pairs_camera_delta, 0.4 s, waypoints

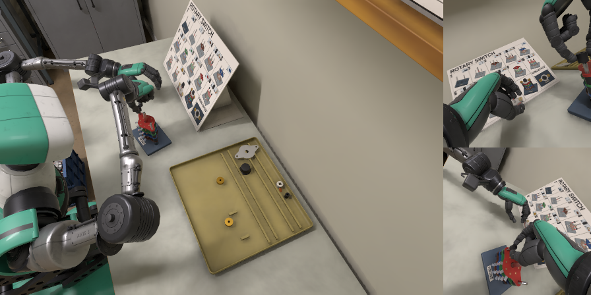R -272 -135 912, -4 53 85, 15 -83 53, 5, tips 16 32 124, 16 60 125, 6 44 67, -10 42 59, -21 40 53. L -252 -221 1039, 63 57 53, -78 47 42, 20, tips 15 -30 124, 21 -64 125, 4 -65 125, -12 -65 122, -27 -67 109. Base. Camera 806, 2 -58 -82

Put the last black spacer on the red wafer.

R: position x=+0 y=-2 z=-4 grip=+3 thumb thumb_x=+0 thumb_y=-1 thumb_z=+0 index index_x=+0 index_y=+1 index_z=+0 middle middle_x=+0 middle_y=+1 middle_z=+4 ring ring_x=+0 ring_y=+0 ring_z=+3 little little_x=+0 little_y=-2 little_z=+3 | L: position x=+0 y=+0 z=+0 grip=+1 thumb thumb_x=+0 thumb_y=+0 thumb_z=+0 index index_x=+0 index_y=+0 index_z=+0 middle middle_x=+0 middle_y=+0 middle_z=+0 ring ring_x=+0 ring_y=+0 ring_z=+0 | base forward=+0 left=+0 turn_left=+0.0
